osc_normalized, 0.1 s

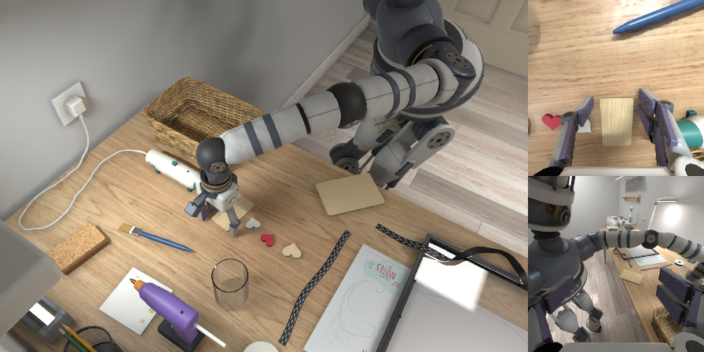R 336 -55 361, -46 82 -34, 87 49 1, 120. L 583 343 20, 0 0 -100, 63 -78 0, 71. Camera 612 880 858, -15 -60 -78, -98 21 2

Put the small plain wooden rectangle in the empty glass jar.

[0.000, 0.000, 0.000, 0.000, 0.000, 0.000, -1.00, 0.001, -0.001, -0.012, -0.003, 0.005, -0.001, -0.18]
